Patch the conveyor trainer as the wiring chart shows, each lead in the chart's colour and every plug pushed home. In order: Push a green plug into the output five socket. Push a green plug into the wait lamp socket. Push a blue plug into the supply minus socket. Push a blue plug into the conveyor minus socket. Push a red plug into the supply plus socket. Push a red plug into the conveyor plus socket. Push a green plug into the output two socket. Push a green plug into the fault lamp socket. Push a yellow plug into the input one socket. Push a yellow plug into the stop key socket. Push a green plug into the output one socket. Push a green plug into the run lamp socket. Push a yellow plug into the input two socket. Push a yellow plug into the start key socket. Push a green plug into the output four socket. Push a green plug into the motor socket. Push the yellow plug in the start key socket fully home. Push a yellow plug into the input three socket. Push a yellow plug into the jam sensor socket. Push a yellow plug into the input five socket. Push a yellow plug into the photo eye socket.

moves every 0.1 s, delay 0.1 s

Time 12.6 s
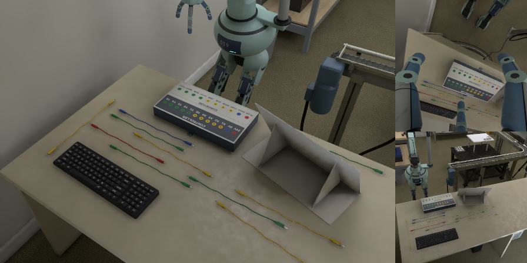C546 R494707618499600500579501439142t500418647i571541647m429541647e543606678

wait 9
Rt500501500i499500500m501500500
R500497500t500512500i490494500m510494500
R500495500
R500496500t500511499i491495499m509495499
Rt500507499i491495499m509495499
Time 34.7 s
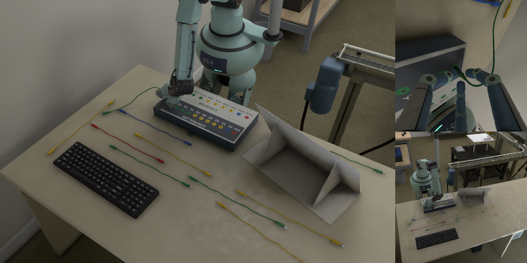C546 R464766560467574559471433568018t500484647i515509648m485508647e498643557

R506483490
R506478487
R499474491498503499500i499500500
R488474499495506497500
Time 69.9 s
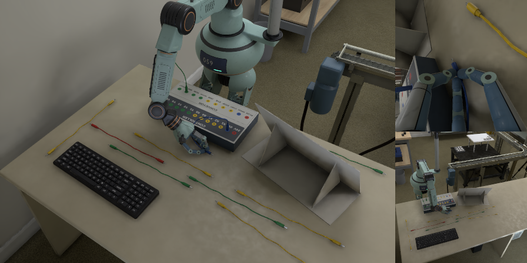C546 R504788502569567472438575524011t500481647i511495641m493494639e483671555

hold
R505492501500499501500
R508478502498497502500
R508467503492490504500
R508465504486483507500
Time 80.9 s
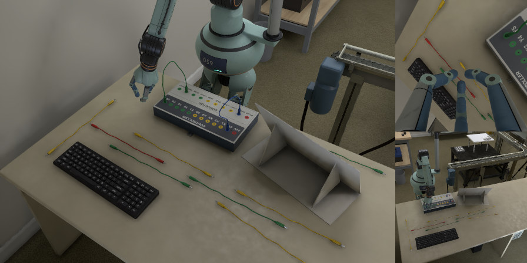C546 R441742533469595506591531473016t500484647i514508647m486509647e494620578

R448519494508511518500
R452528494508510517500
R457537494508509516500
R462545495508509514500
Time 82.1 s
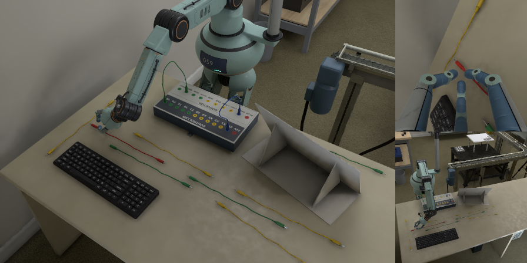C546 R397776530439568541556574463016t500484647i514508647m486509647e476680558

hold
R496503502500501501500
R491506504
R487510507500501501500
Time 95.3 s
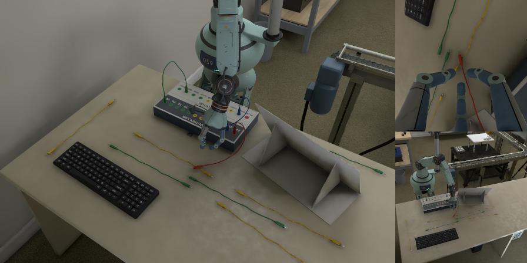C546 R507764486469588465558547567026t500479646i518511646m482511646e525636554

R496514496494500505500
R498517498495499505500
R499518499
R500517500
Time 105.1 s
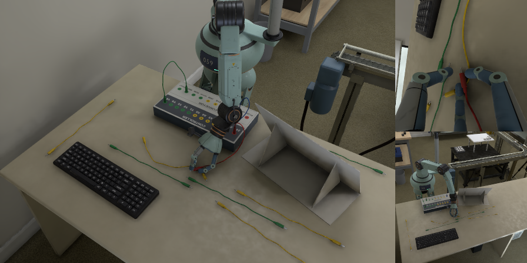C546 R497785476449571451553571547028t500473647i518507643m481507643e527663542

Ri540531505m475531506
R500513504i540531504m474531505
R500512504i540531504m473532505
R501507505i540531503m472532504
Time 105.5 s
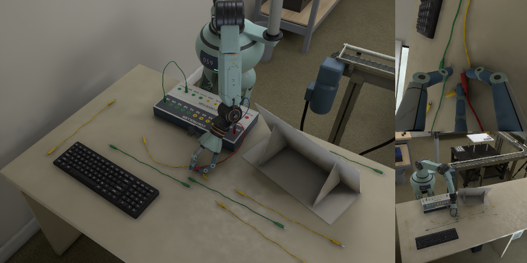C546 R497784476449571451553571547030t500473647i519510644m481510645e527662543

R503500507m471532504
R506490509m471530503
R508481510m471527502
R505479507503497499500i534516500m473521500
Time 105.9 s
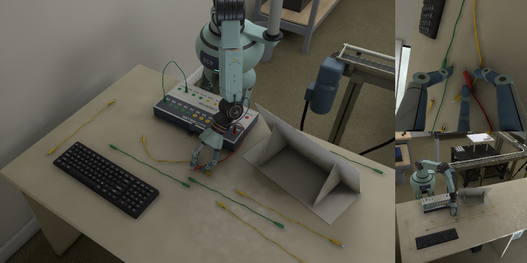C546 R499779478449571452553570548054t500474647i532528649m474526649e528658544

R501481503505493498500i501495500m492502499
R498484500509486496500i475479500m516482499
R497488499511480494500i470477499m522476499
R497490499511477493500i477484498m518479498
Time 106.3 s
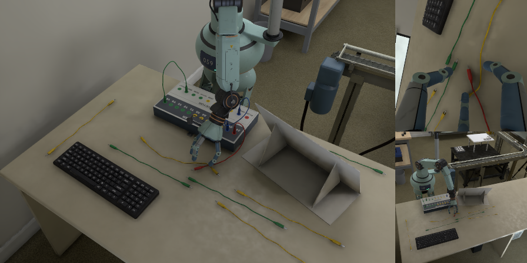C546 R499772479460578452547563562065t500474647i540525649m463531649e525648548

R498491499510476493500i488492498m510487498
R498492499508475493500
R498493499507474493500m502497499
R497495501506479495500
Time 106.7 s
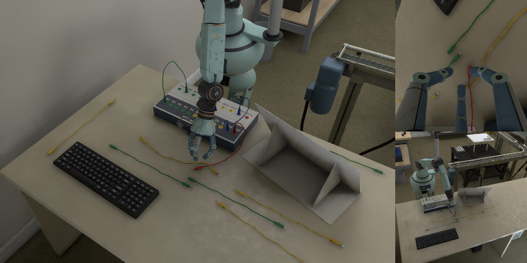C546 R499768478485587453525549583038t500474647i523514647m477514647e516641552

R498496500503485497500
R499496498501488497500
R499497498501489497500
R498497499501487497500
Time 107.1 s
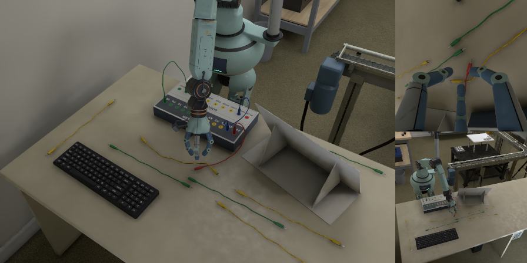C546 R499767479499590456508544589037t500474647i523514647m477513647e510640554

R497497499501481496500
R496496499501475496500
R494496498501473496500
R494497498500474496500
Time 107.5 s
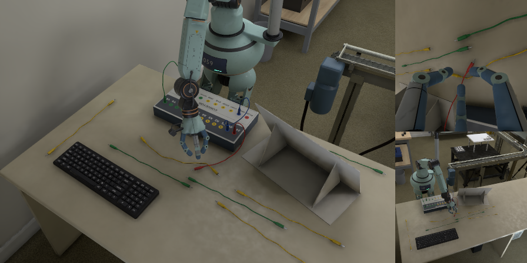C546 R498765478516590460482543589037t500474647i523513647m477513647e505641555

R494498498499473496500
R494499499498473496500
R493500498497474496500
R493502498496474496500
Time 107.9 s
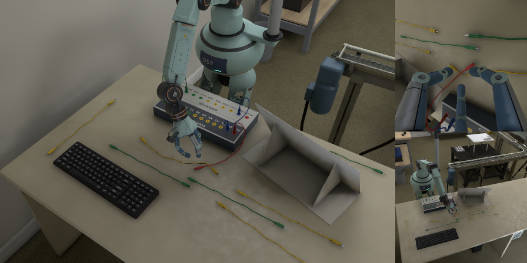C546 R495764478537588470447546571037t500474647i523513647m477513647e496650554

R494504498496474496500
R495505499496474497500
R496506499495474497500
R498507499494473497500
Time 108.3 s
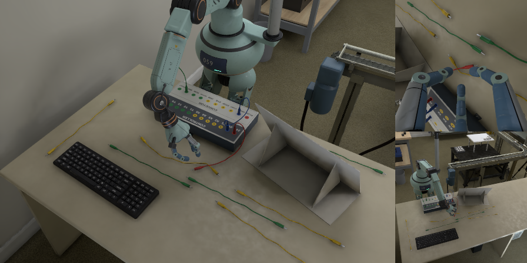C546 R493765477549585481428552546037t500474647i523513647m477513647e493659552

R499508499494474497500
R499509499495476498500
R499511500495480498500
R500513500496486499500
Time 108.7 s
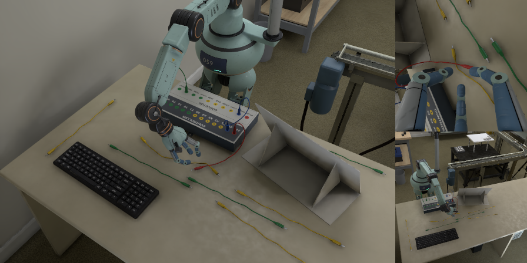C546 R493769477556582495419557513037t500474647i523513647m477513647e491675550

R500516500498493499500
R501515500
R500509500500500500500
hold
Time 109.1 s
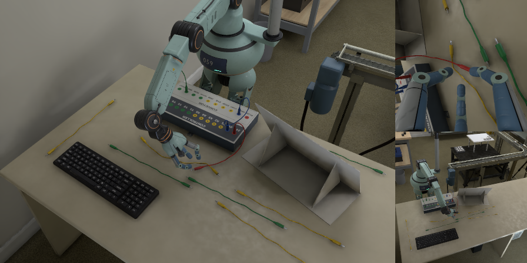C546 R493775478558582498418558503037t500474647i523513647m477513647e491686549

hold
R503504499t500503500i497498500m502499500
R506509499500501500500t500506500i495497500m504497500
R510514499500502500500m504497500
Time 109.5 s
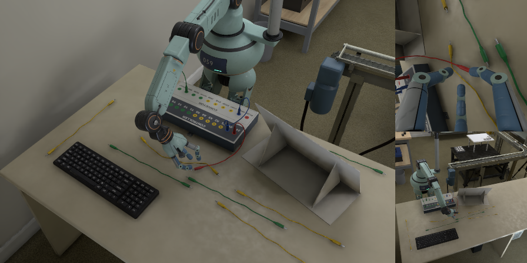C546 R493776477558582498418558503035t500475647i522513647m478513647e491687549

R512515499499502501500t500505498i494496497m506496498
R513514500t500512495i485491492m515491493
R511511500t500499500i500499500m501500500
R507511500t500497502i503502503
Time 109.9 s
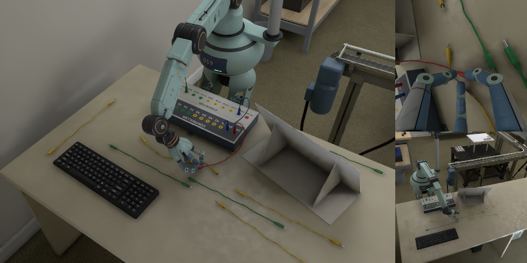C546 R498782477557582496418557505012t500485644i511506643m488507643e493688548

R502510500i507504504
R500509500t500498501
R500510500i503503501m498502501
R501511500m498504502
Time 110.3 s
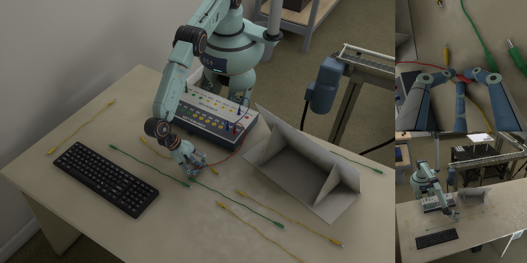C546 R499785477557582496418557504020t500480647i515505644m484505644e494691548

R502512500i504507503m497506503
Ri505508504m496508504
Ri506510505m495509505
Ri507511505m494510505
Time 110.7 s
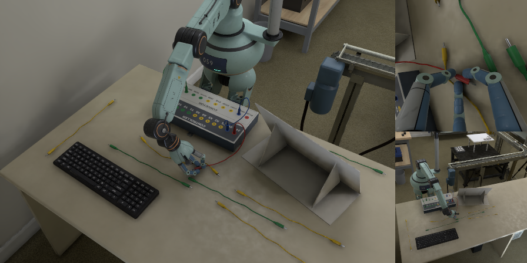C546 R499786477557582496418557504019t500480647i515503643m484503643e494692548

Ri508513506m494511506
Ri509514506m493513506
Ri493502502m511501501
Ri481495490m520495489
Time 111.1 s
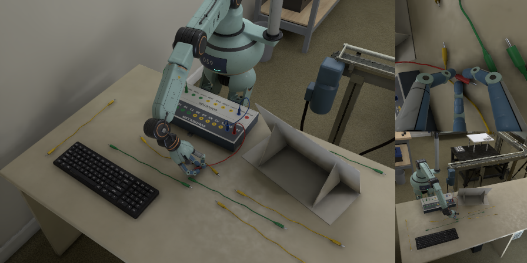C546 R499786477557582496418557504018t500480647i515503644m484502644e493692548

hold
Ri487499492m514499491
Ri489502495m512502494
Ri490504497
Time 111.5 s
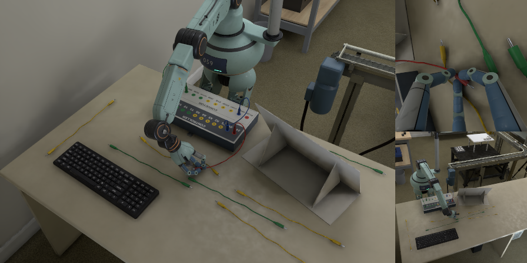C546 R499787477557582496418557504012t500479647i510498640m490498640e494693548

Rm511503496
hold
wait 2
R501493501501502500500
R501481502501505500500
